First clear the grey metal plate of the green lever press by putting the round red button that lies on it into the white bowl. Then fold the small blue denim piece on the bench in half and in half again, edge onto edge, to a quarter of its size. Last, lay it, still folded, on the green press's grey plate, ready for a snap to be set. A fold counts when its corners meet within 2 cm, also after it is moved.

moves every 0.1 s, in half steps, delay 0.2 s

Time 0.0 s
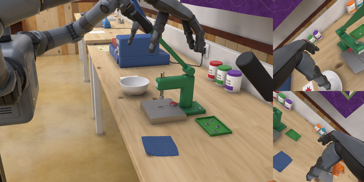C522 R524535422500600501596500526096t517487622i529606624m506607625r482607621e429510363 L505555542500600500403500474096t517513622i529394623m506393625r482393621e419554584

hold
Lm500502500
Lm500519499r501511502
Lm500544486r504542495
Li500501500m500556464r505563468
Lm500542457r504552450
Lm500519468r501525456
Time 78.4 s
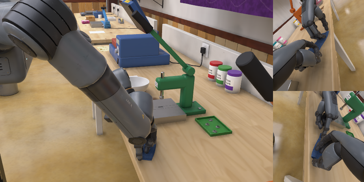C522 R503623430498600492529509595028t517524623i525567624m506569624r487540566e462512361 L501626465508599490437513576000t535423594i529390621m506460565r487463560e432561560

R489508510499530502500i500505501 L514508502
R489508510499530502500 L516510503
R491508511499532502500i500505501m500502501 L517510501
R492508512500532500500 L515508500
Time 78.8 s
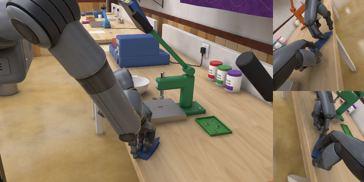C522 R501623432496600492550508586028t517524623i525568624m506569624r487540566e463507364 L503626465508599490436513576000t535423594i530390621m506460565r487463560e434560559

R492508512499532502500 L513510499
R491508509499530502500i500505501m500501501 L514510498
R491508509499530502500 L514510498
R494508513499532502500m500501501 L514510498
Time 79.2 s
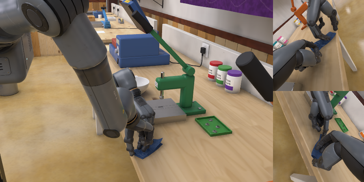C522 R500623435495600494569508572029t517524623i526569625m506570625r487540566e466504367 L506626465508599490436513576000t535423594i530390621m506460565r487463560e435559557

R496508514499532502500 L514510498
R495508515499532502500m500501501 L512510497
R495508515499532502500i500503501 L512510497
R496508514499530502500 L511510496
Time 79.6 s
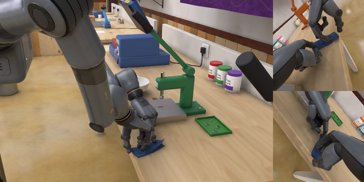C522 R498623437493600495583508555030t517524623i526570625m506570625r487540566e468505370 L508626464508599490436513576000t535423594i529390621m506460565r487463560e437559556

R498508514499530502500m500501501 L511510494i500502500
R498510514500530500500i500502500 L510510493
R491510509503518488500 L504510495
R487512501505506478500i500502500m500501500 L498508499
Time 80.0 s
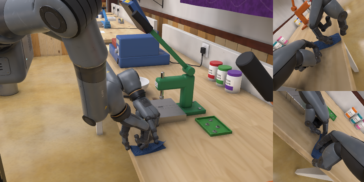C522 R498623440493600497594508534029t517524623i526570625m506570625r487540566e471506373 L510626463508599490436513576000t535423594i529391621m506460565r487463560e438558554

R482512496509500471500 L494508499i500501501
R480510495509500469500 L491508496
R480510495510500467500i500499500m500499500 L489508495
R482512496510500467500i500498500 L490508498
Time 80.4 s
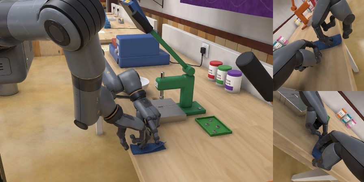C522 R496624441507600500596493526031t517524623i526572625m506571625r487540566e472513372 L510626462508599490436513576000t535423594i530390620m506460565r487463560e438559554

R484512497510498467500m500498500 L489508500i500504502
R484512497510498467500i500498499 L490508498i500505502
R484514497511500466500m500497499 L488508497
R484514497511500466500 L488508497i499507503
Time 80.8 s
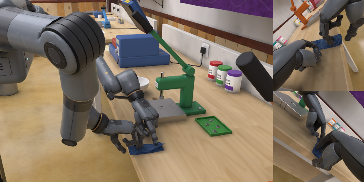C522 R494625440531595507591468525030t517524623i526570625m506571625r487540566e472523371 L509626462508599491436512576000t535423594i530387620m506460565r487463560e437560554

R486514498508500468500 L490508498
R487514499509500471500 L490508498i499507503
R490512498507500475500m500497499 L491508500i499507502
R492510499506500483500 L494508499i499508502
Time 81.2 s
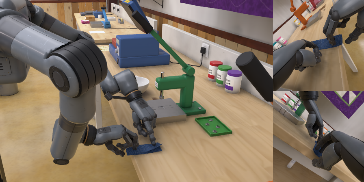C522 R492627440554583514580445522029t517524623i526569624m506570625r487540566e472536373 L507626461508599490436513576000t535423594i530388620m506460565r487463560e436561554

R496508500502500490500m500496499 L496510500
hold
Ri500499500
Ri500499501
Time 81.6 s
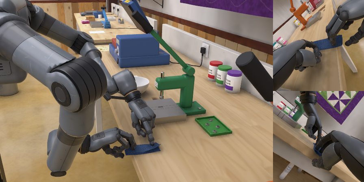C522 R491628439565574517572433520030t517524623i526570624m506570625r487540566e471544375 L506626461508599490436513576000t535423594i530390620m506460565r487463560e436561554

R500500500500500500500t500496500i500504501m500500499 Li499507503
R500494500t500495500i501507500m500503499 L497508501
R503488499501500503500m500504500e492490483
R509492491i500503499m500505500e482492472 L497510501
R514502482m500503501e478496470
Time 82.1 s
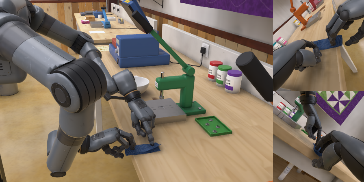C522 R490627439566574517571432520034t517521623i526573625m506570624r487540566e471544375 L506626461508599490436513576000t535423594i530390620m506460565r487463560e436561555

R521506487i500499500e485498480 L497508501i499508502
R525504498e492500490
R520500505e493502492
R512500503e493502492 L498510504
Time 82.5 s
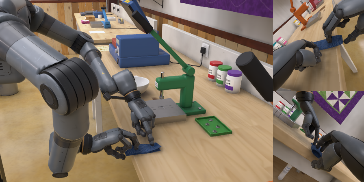C522 R493627437565574517572433519040t517519623i526576624m506575625r487540566e467542370 L506626461508599490436513576000t535423594i530390621m506460565r487463560e436561555

Re494504495
Li500506503
hold
hold
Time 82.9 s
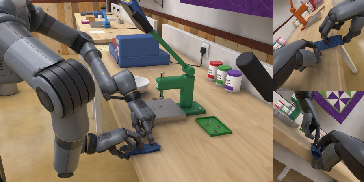C522 R496627438565574517572433519040t517519623i526575624m506575625r487540566e466543368 L506626460508599490436513576000t535423594i529391620m506460565r487463560e436561555

R497498501t500504500i500496500m500494499 L499510502
R494494499e490500489 Li500506502
R493494497i500496500m500495500e485502485 Li500506501
R495494498t500503500i500496500m500496500e487502485
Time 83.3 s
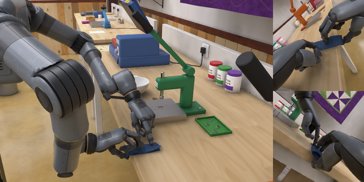C522 R496627438565574517572433519038t517520623i526574624m506574625r487540566e466543368 L506626461508599490436513576000t535423594i529391621m506460565r487463560e436561555

R496496498t500503500i500496500m500496500e488502488 L499508502i500505501
R496496498i500496500m500495500e488502488
R495496498t500503500i500496500m500496500e486502487
R494496499t500503500i500496500m500496500e491502491 L499508502
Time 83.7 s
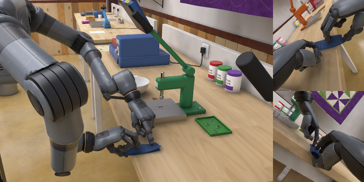C522 R494625437565574517572433519028t517524623i526569624m506568624r487540566e463543365 L506626460508599490436513576000t535423594i529391620m506460565r487463560e436561555

R496496500t500503500i500496500m500495500e495500496
R496496498t500503500i500496500e497498497
R498496499t500504500i500495500m500495500e495498496 Li500504502
R498496499i500495500m500495500
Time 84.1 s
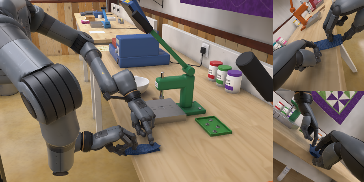C522 R493624437565574517572433519020t517527623i525564625m506562624r487540566e461544363 L506626460508599490436513576000t535423594i529391621m506460565r487463560e436561554

R498498499t500504500i500495500m500495500
Rt500504500i500495500m500495500 L499510502
Rt500504500i500495500m500495500
Rt500504500i500495500m500495500
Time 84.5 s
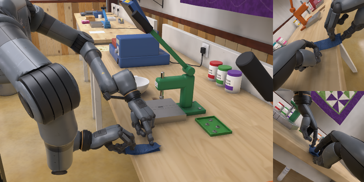C522 R492623437565574517572433519010t517531623i525558625m506556625r487540566e460543362 L506626461508599490436513576000t535423594i529391621m506460565r487463560e436561554

Rt500504500i499494500m500495500 L499508502i500504501
Rt500504500i499494499m500495499
R500500500t500505500i499494499m500496499 Li500503501
hold
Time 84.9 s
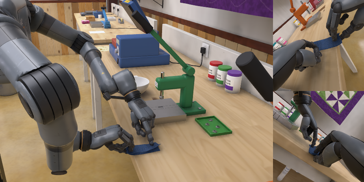C522 R492623437565574517572433519002t517534624i524553625m506551625r487540566e460543362 L506626461508599490436513576000t535423594i529390621m506460565r487463560e436561555

Rt501508498i500495498m500496498
Rt501514496i499492498m500492497r500500498
Rt502518494i499491497m500491496r500500497 Li500504502
hold
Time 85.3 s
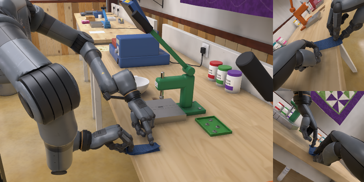C522 R492623437565574517572433519000t516533625i524550625m506550626r487540566e460543362 L506626461508599490436513576000t535423594i530390620m506460565r487463560e436561555

R501502498r500500497
Rr500500497
hold
Rr500500497
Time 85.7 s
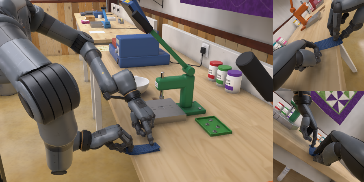C522 R492623437565574517572433519000t516534624i524551625m506549626r487540563e460543362 L506626461508599490436513576000t535423594i529390621m506460565r487463560e436561555

hold
Rr500501497
L503496499502500501500i500503501
L505490498504500502500
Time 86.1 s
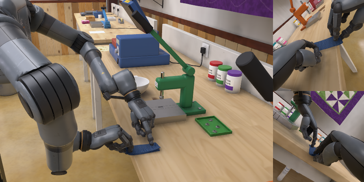C522 R492623437565574517572433519000t516534624i524551625m506549626r487540560e460543362 L506626461508599490436513576000t535423594i529390621m506460565r487463560e436561555

Rr500501499 L506490501502500501500
L504492506496500498500i500499499
Rr500501499 L502496510494500495500i500497499
R500500500r500501499 L503504512493500492500
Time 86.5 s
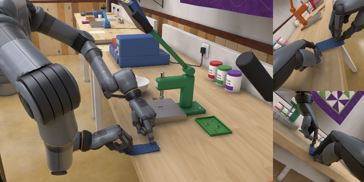C522 R492624437565574517572433519000t516534624i524551625m506549626r487541558e460543362 L506624461508599491436512576000t535423594i529393622m506460565r487463560e437560555

Rr500501499 L502510510492500494500
L500514504
L500512500
hold
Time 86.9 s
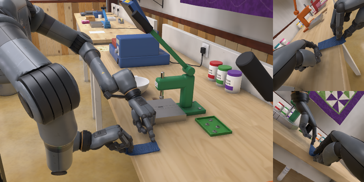C522 R492623437565574517572433519000t516534624i524551625m506549625r486542556e460543362 L507625463512598486437519575000t535423594i530390621m506460565r487463560e433562557

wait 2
L500500500
L501502498
L501504498
L501506498
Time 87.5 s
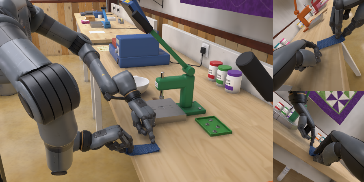C522 R492624437565574517572433519000t516534624i524551625m506549625r486543556e460543362 L507626463512598485437519575000t535423594i530390621m506460565r487463560e433563557

L500506500
L500506500
Li500501500
hold
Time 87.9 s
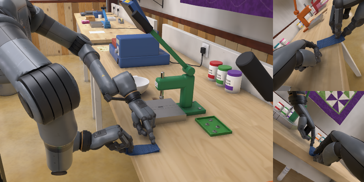C522 R492623437565574517572433519000t516534624i524551625m506549625r486543556e460543362 L507627462512598485437520575000t535423594i530389621m506460565r487463560e433563556

L502504501i500502500
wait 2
R504494502496500509500 Li500502501
R506486501494500517500 L500504500
R510482502493500525500 L500506500i500503501
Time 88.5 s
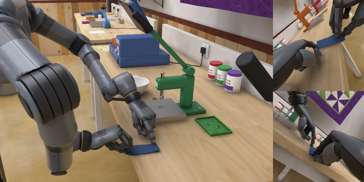C522 R492624437565574517572433519000t516534624i524551625m506549625r486543556e460543362 L507627462513598484437520575000t535423594i530389620m506460565r487463560e433564556

R513480501493502530500 Li500503501
R516478503492502532500
R518478504492502533500 Li500503502
R520478505491502535500e497446492
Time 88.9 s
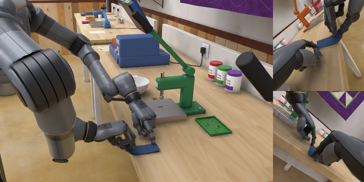C522 R494620437551585513582447522000t516535624i524551625m506548625r486543556e459535359 L507627462513598484437520575000t535423594i530389620m506460565r487463560e433564556

R523482504491502535500e502448496 L502506501
R524484504491502535500 Li500504501
R527486503492502533500
R529490504492502533500
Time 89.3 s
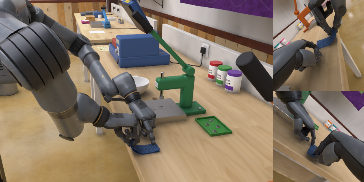C522 R497617438528596506593471524000t516535624i524551625m506548625r486543556e458524357 L507627462513598484437521575000t535423594i530389621m506460565r487463560e433564556

R531492505493504536500
R531496505493504536500 Li500504502
R531500505491502535500
R529502504491502535500e534470537
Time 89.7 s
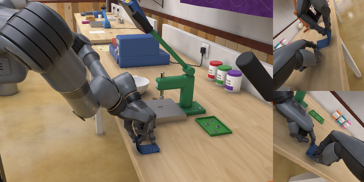C522 R502614439503600500597497523000t516535624i524550625m506548625r486543556e460516359 L508627462513598484437521575000t535423594i530390620m506460565r487463560e433564556

R530504502493504536500e536470542
R530508502492504533500
R529510504492502533500
R524512504492502532500
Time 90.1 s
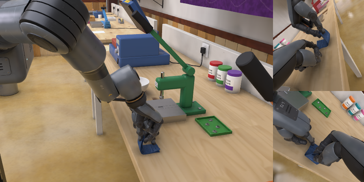C522 R507614440477597494595524521000t516535624i524550625m506548625r486543556e467511367 L508627462513598484437521575000t535423594i530390621m506460565r487463560e433564556

R521512503494502528500
R515512500494502524500 Li500505502
R511508500496500518500
R506504501
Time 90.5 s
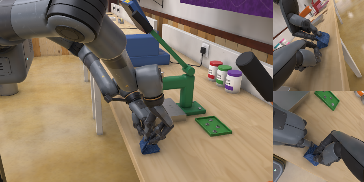C522 R511616441456589490587546519000t516535624i524550625m506548625r486543556e474509376 L508627462513598484437521575000t535423594i530390621m506460565r487463560e433564556

hold
Li500504501
hold
R502502501499502502500
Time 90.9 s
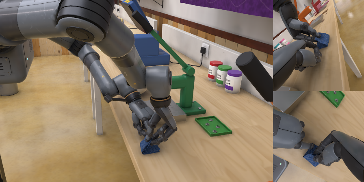C522 R512617441449585488583553518000t516535624i524550625m506548625r486543556e476510380 L508627462513598484437521575000t535423594i530390621m506460565r487463560e433564556

R508506501499502506500
R512508503498500510500
R514510504497500512500
R514510504497500512500e516506529
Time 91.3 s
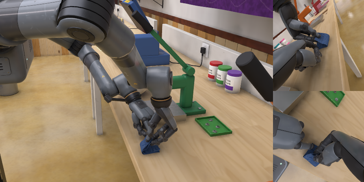C522 R513618441447584488582554517000t516535624i524550625m506548625r486543556e477510381 L508627462513598484437521575000t535423594i530390620m506460565r487463560e433564556

R512510503499500513500
R510510502497500512500 Li500505502
R505508502
R504502502499500502500
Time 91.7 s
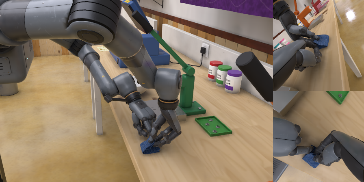C522 R515619442440579487577562516000t516535624i524550625m506548625r486543556e480512386 L508627462513598484437521575000t535423594i530390620m506460565r487463560e433564556

hold
hold
L502502501
L502496501
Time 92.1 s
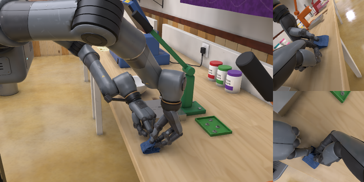C522 R516620442437577486575564515000t516535624i524550625m506548625r486543556e481513388 L508627462513598484437521575000t535423594i530390621m506460565r487463560e433564556

L499492508
L494492517i500503501
L488490521
R499502502 L483488519502500501500i500499499
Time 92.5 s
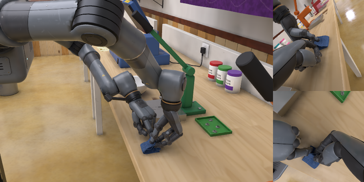C522 R516620442437577486575564515000t516535624i524550625m506548625r486543556e481513388 L508626462513598485437520575000t535423594i529393622m506460565r487463560e433563556

L474484510504500502500i500497499
R500502500 L466482498505500504500i500496499
R502502501 L465480486505500504500
R502504501 L470482480506500505500
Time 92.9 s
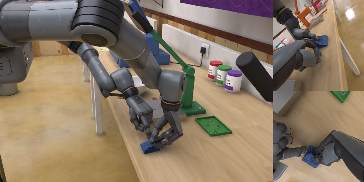C522 R516621442437577486575564515000t516535624i524550625m506548625r486543556e481514388 L504624466512598486437518575000t535423594i529393621m506460565r487463560e430562561

L481488469506500505500
R500502500 L495494463505500504500
L501502468503500503500
L503510479
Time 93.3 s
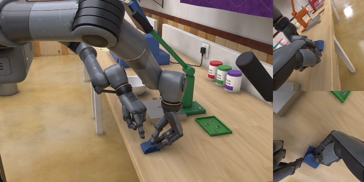C522 R516621442437577486575564515000t516535624i524550625m506548625r486543556e481514389 L497620462508599490436513576000t535423594i530390621m506460565r487463560e431562560

L500508489
hold
hold
hold
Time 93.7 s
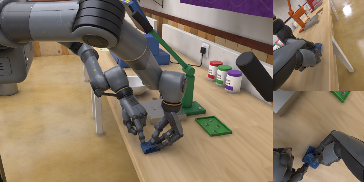C522 R516621442437577486575564515000t516535624i524550625m506548625r486543556e481514389 L498622457507599492436511576000t535423594i530390621m506460565r487463560e434563556

hold
L500504500
L500508500
L499510502
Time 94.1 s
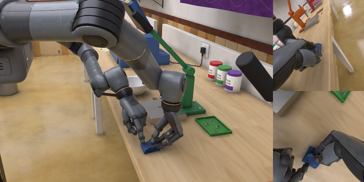C522 R516621442437577486575564515000t516535624i524550625m506548625r486543556e481514389 L498622457507599491436511576000t535423594i530390621m506460565r487463560e434563556

L499510502
L499512502
L500512500
L500510500
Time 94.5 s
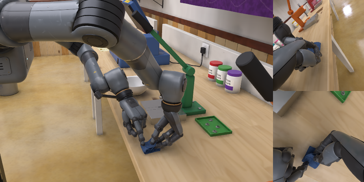C522 R516621442437577486575564515000t516535624i524550625m506548625r486543556e481514389 L498624457507599491436511576000t535423594i530390621m506460565r487463560e433564555

L497510501
L500500500
Li500501500
hold
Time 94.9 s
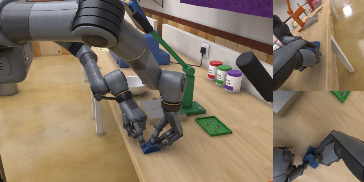C522 R516621442437577486575564515000t516535624i524550625m506548625r486543556e481514389 L498625457507599491436512576000t535423594i530389620m506460565r487463560e432565555

Li500501500
hold
hold
Li500501500
L498502499502500501500
